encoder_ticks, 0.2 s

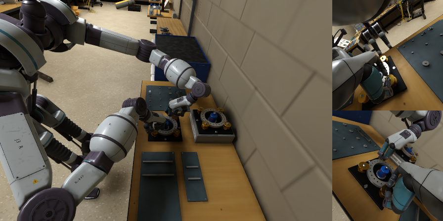R joints 66 51 -67 128 30 -72 53, 576 -101 852, -1 -1 -100, 94 34 -1, 7, tips 23 38 133, 26 76 135, 9 55 81. L joints 94 16 -85 66 102 -107 -127, 695 21 854, 0 1 -100, 100 0 0, 7, tips 25 -38 134, 26 -77 135, 9 -54 84. Torso joints 481. Base. Camera 548 -707 1554, 9 74 -66, 100 -5 8
2800,2625,1285,3503,2386,1224,2654,7,23,38,133,26,76,135,9,55,81,3120,2233,1085,2804,3210,832,603,7,25,-38,134,26,-77,135,9,-54,84,481,0,0,2048

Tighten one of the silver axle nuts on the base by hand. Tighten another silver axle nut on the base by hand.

2851,2667,1253,3459,2576,1400,2363,6,24,39,133,26,77,135,9,55,89,3093,2281,1133,2831,3251,936,805,6,25,-39,134,26,-78,135,9,-54,90,481,0,0,2048
